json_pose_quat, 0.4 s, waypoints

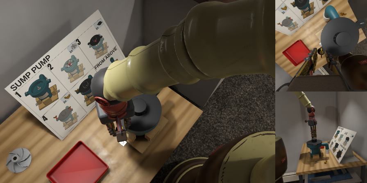R 436 246 201, 0 0 -100, -34 -94 0, 30. Camera 208 336 942, 36 -25 -90, -59 -81 -1
{"arm": {"position": [0.436, 0.246, 0.201], "rotation": [0.000, 0.985, -0.171, 0.000], "gripper": 0.030}}

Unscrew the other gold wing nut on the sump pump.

{"arm": {"position": [0.451, 0.264, 0.208], "gripper": 0.000}}
